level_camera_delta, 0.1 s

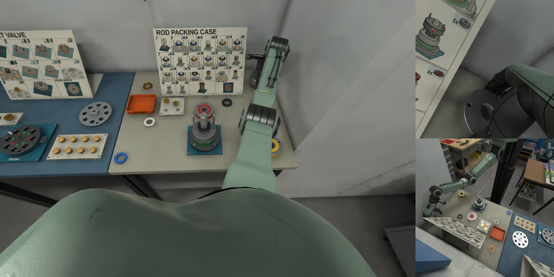R 265 619 767, 0 100 0, 21 0 98, 88, tips 20 4 149, 28 111 150, 5 111 150, -16 106 145. Base. Head 34 58. Camera 680, 0 85 53, 100 0 0

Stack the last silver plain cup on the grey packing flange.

R500490499500500500485t501533498i499481500m501488499r500500500 B500500500 E499500
